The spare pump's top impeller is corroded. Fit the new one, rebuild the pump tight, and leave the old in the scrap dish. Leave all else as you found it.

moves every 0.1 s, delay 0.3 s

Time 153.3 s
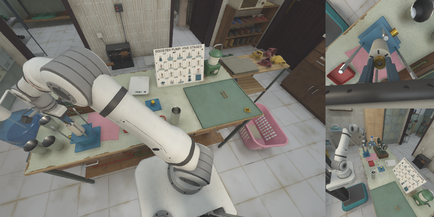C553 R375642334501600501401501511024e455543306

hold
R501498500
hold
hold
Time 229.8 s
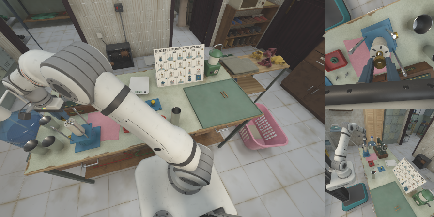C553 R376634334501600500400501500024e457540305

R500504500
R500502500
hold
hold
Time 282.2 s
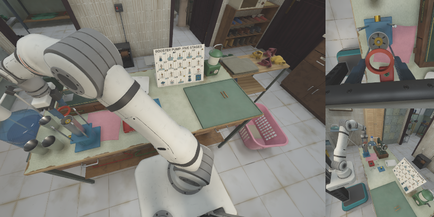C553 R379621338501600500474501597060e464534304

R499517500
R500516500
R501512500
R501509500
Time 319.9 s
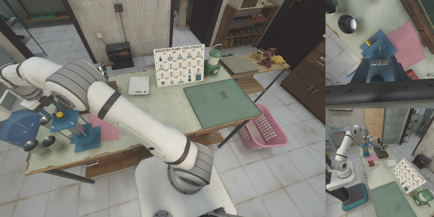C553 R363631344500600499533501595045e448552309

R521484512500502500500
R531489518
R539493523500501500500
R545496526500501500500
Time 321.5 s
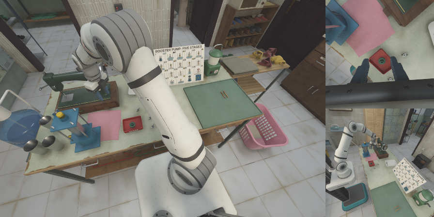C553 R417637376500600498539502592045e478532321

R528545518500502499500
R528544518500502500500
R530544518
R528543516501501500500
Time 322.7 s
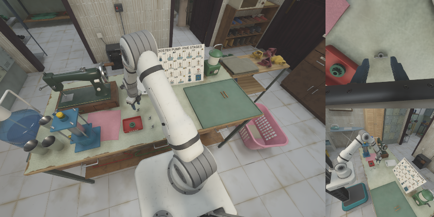C553 R449687395500600499545501589045e479553348

hold
R500506500
R500512500
R500514500
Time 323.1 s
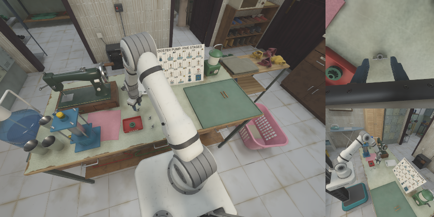C553 R450690395500600499545501589045e479554349

R500512500
R500509500
R500507500
R500506500
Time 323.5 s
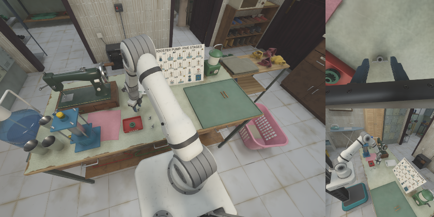C553 R450694395500600499545501589045e478557350

R500504499
R500502500
hold
hold
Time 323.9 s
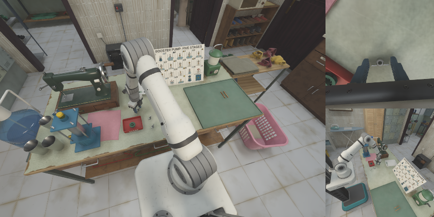C553 R450697395500600499545501589045e477560352

R500500500500500500460
R500499500500500500460
R500499500500500500460
R500500500500500500462
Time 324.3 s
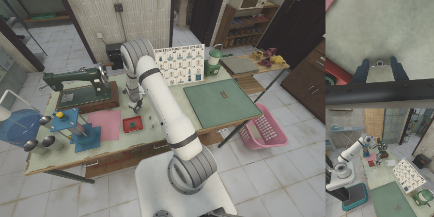C553 R450698395500600499545501589045e477560352

R500499499
R500492500
R500485500
R502480500
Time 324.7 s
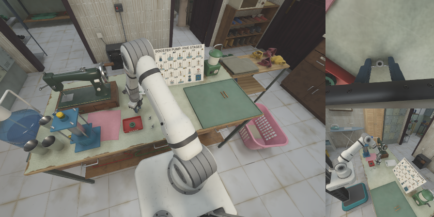C553 R450698395500600499545501589035e477560352

R502481500
R501487500
hold
hold
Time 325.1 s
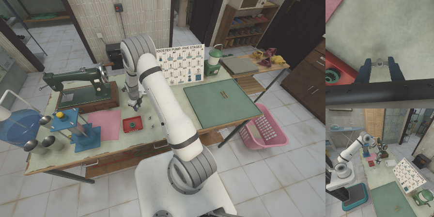C553 R450691395500600499545501589035e478556350

hold
R496494495500497500500
R492487490500494500500
R486479484500493500500
R481474479500492500500
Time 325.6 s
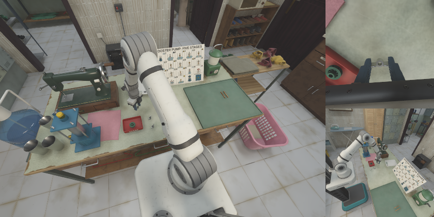C553 R450689395500600499545501589035e479554349

R477468475500492500500
R474463472499493500500
R472461471499493500500
R471461471499492500500
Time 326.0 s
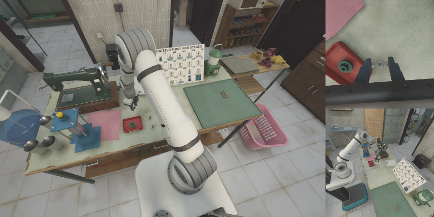C553 R445681389500600499536501593035e478548342

R471461470500492500500
R472461470500493500500
R472460470500493500500
R472460471499493500500
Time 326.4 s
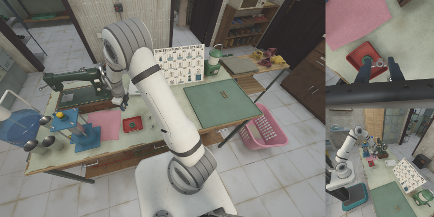C553 R433666377500600499526501597035e477538330

R471460471499493500500
R471460471499492500500
R470461470500492500500
R471463469500493500500
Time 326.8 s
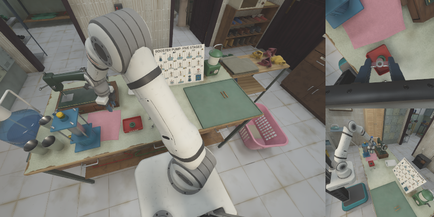C553 R421649364500600499515501599035e477531317

R471465468500493500500
R472467468499493500500
R473471469499492500500
R475477471500492501500
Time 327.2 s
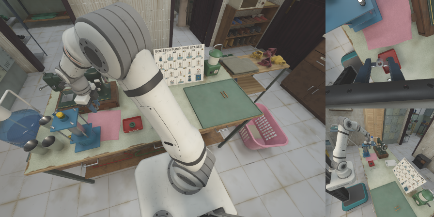C553 R408632351501600500504500600035e478527308

R477487475500493501500
R479496479499493500500
R481503483499493500500
R485506486500493500500
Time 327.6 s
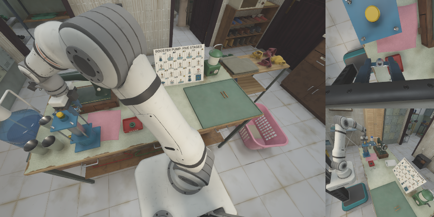C553 R397620338501600499493501600035e477525301

R491508491500493500500
R496511496500493500500
R498511500500494501500
R500510501500496501500
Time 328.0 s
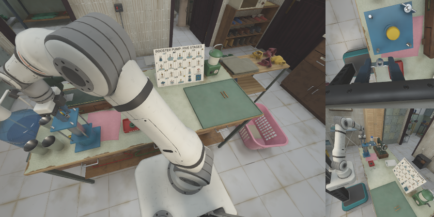C553 R389620330501600499483501599035e472528299

R500507500
R500506500
R500505500
R500503500
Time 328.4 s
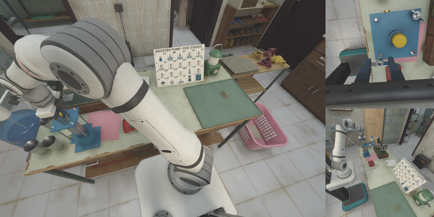C553 R388624329500600499475501597035e470529299

R500501500
hold
hold
R501502500
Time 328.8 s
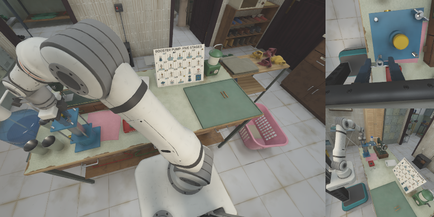C553 R388627329500600499474501597035e469529299

R501504501
R500505501
R500504500
R500505500
R500505500
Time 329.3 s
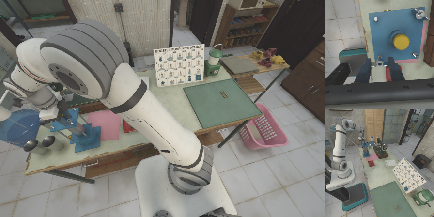C553 R388628329500600499474501597035e469530300

hold
hold
R501500500
hold
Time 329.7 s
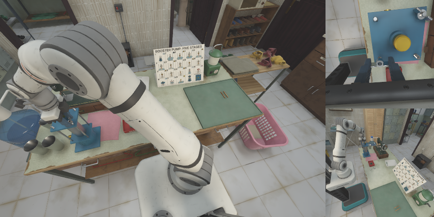C553 R388630329500600499474501597035e468530300

hold
R501503500
R501506500
R501506500
R501505500500503499500
R501503500500521499500
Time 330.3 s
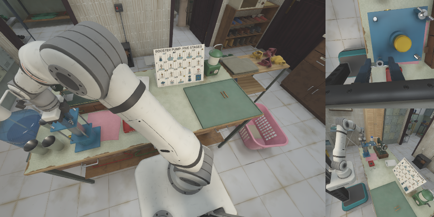C553 R388630329500600499475501597035e468530300

R501502500500542500500
R501501500500552500500
R501501500500550499500
R501501499500533500500
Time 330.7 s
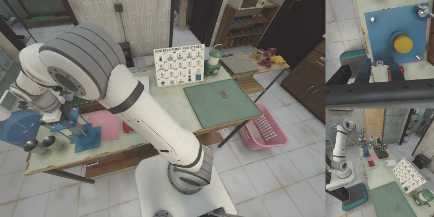C553 R388632329500600499486501599035e467531300

R501501499500513500514
R501501499500502500510
hold
hold
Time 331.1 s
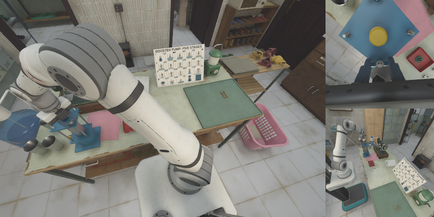C553 R389632330499600499548501587035e467531300

R499500501
R493500504
R487499507
R487499503
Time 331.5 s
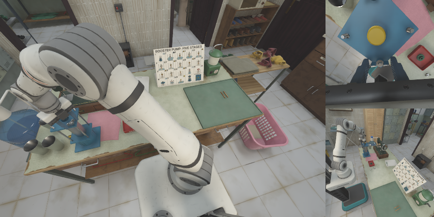C553 R389633330499600499550501587045e467531300

R494500495
R510500486500496500500
R524499483500493500500
R523499484500491500500
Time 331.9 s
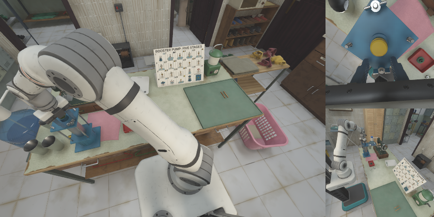C553 R385633331500600499550501587045e465533301

R514499486500491500500
R502499485500491499500
R496499482499491499500
R494499485499490500500
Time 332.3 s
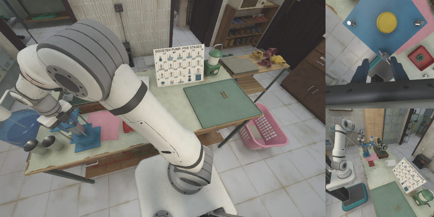C553 R391632325499600499541501591045e469529298

R492499491500490500500
R483500499500491500500
R476500504500491500500
R480501506500491500500
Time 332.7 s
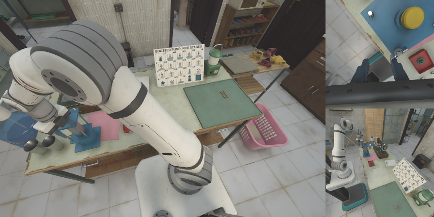C553 R390632319500600499528501596045e469528295

R490501508500490500500
R500499513500491501500
R503498518500491501500
R506499516500491500500
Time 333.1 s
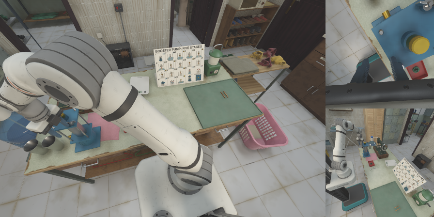C553 R383633320501600499515501599045e464532296

R510499511500491500500
R520500506500491500500
R529500503501491500500
R527500500501491500500
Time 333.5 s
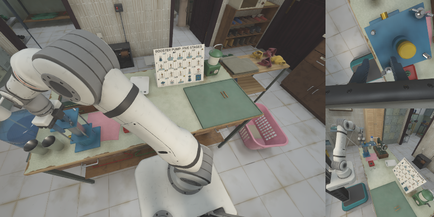C553 R384632326500600499501501600045e464533299

R517499495500491500500
R509500488500491499500
R506501483500490499500
R503500483500490500500
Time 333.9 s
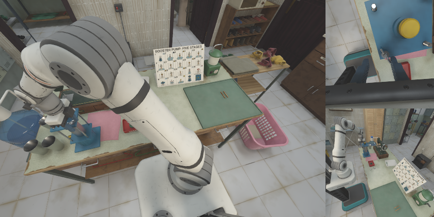C553 R393632326500600499488501599045e470528298

R498500487500491500500
R486499491500491500500
R477499492499491500500
R478500496499491500500
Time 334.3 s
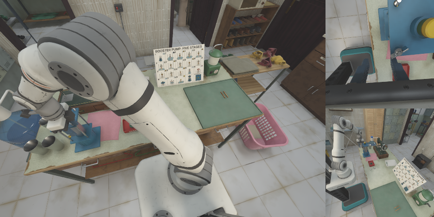C553 R395632320500600500474501596045e473526296

R486501502500490500500
R492501511500490500500
R494500517500491501500
R497500517500491501500
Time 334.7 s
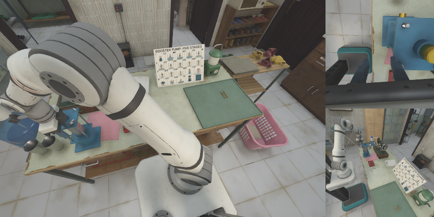C553 R387632318501600499460501591045e468530296

R503500514500491500500
R515500515500491500500
R524499517500491500500
R523499513500491500500
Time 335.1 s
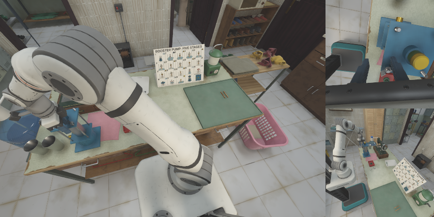C553 R386632323501600499449501586045e466531298

R516499505500491500500
R513500494501491500500
R513499488501491500500
R511499487500490500500
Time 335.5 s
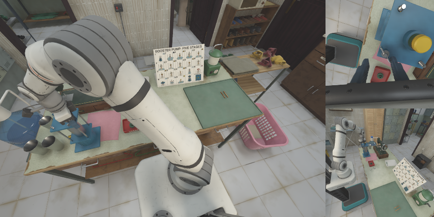C553 R394632328501600499438501578045e470528299

R504499488500490500500
R493500484500491500500
R486501481500491499500
R485501485500491499500
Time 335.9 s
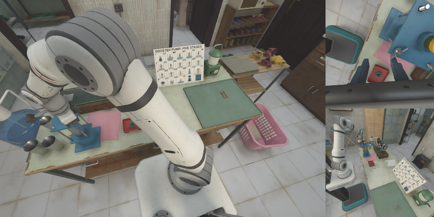C553 R398632324500600500427500569045e475525298

R488501494499491500500
R488500505499490501500
R486500512500491501500
R488500514500495500500
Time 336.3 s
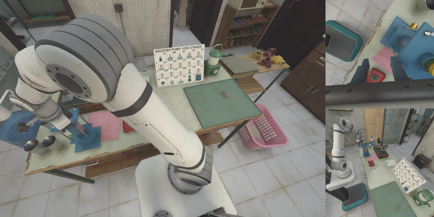C553 R394632318502600500419501559045e472527296

R492500512500498500500
R498501509
R501500506
R497500505
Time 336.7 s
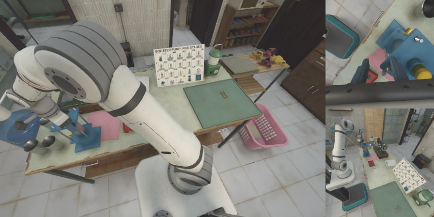C553 R389632322501600500413501550045e469529297

R493499507
R496499510
R502500510
R504500507
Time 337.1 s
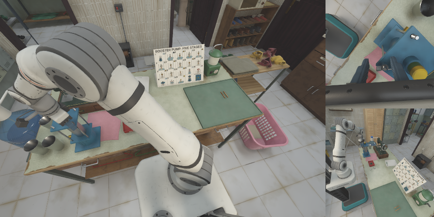C553 R388633324501600500413501550045e467530299

hold
R500500500
hold
R501499500500500500460
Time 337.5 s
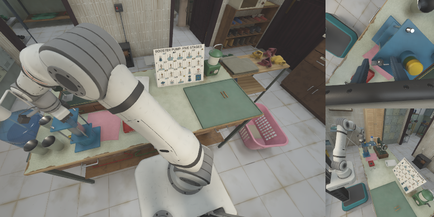C553 R388632328501600500413501550045e467531300

R501500500500500500460
R500500500500500500460
R501500499500500500464
R501500499500504500500
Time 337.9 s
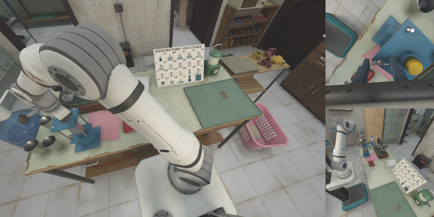C553 R388632328501600500413501550038e467531300

R500500499500521500500
R500500499500539500500
R500500499500548500500
R500500499500550500500
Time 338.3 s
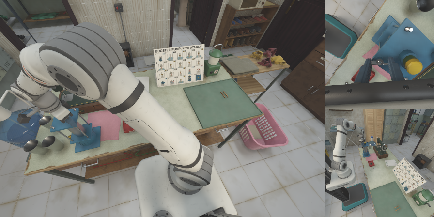C553 R388632328501600500416501554035e467531300

R500500499500550500500
R500500499500549500500
R500500500500541500500
R500500500500532500500
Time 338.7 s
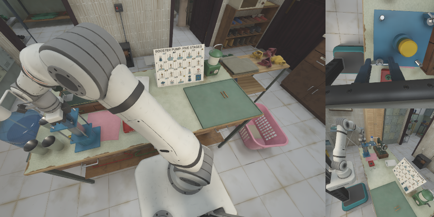C553 R388632329501600499470501595035e467531300

R500500500500524500500
R500500500500519500500
R500500500500515500500
R500500500500513500500
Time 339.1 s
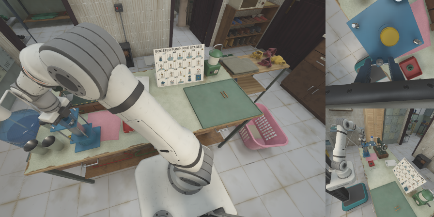C553 R388632330500600499523501597035e467531300

R500500500500510500500
R500500500500507500500
hold
hold
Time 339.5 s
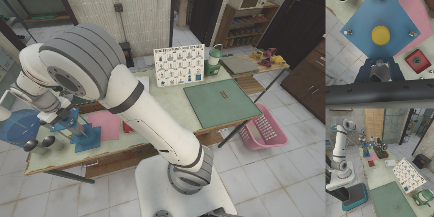C553 R389632330500600499541501591035e467531300

R500500500500501500514
R500500500500501500510
hold
hold
hold
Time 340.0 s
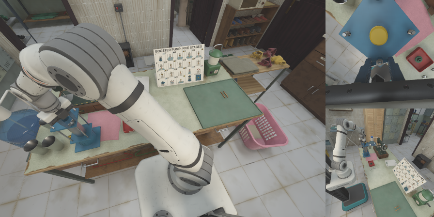C553 R389632330500600499545501589035e467531300

hold
R500491500
R500482500
R502478501
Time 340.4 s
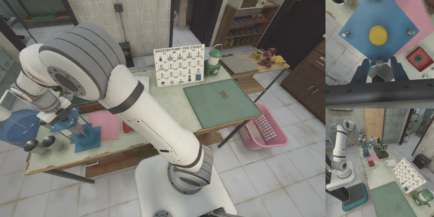C553 R389632330500600499545501589045e467531300

R505480504
R515486509
R524493514
R531500517
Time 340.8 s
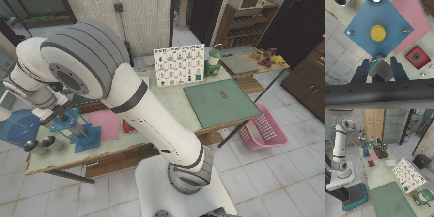C553 R389626330500600499545501589045e469529299

R534507518500499500500
R538516519
R541524521
R542529523
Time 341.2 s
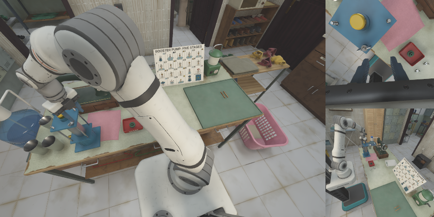C553 R400624336500600499545501589045e476525300

R541530524
R540531523
R539533521
R539534520
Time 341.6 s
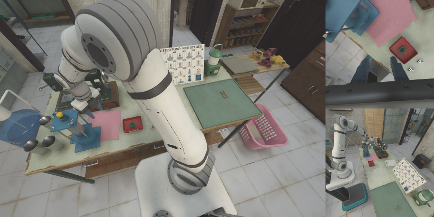C553 R417634346500600499545501589045e483523304

R539534520
R539533520
R539533521
R539534521
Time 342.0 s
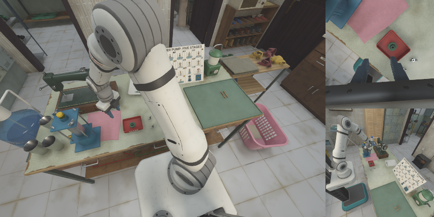C553 R433648355500600499545501590045e485524310

R539535521
R539535521
R538535522500499500500
R536535520
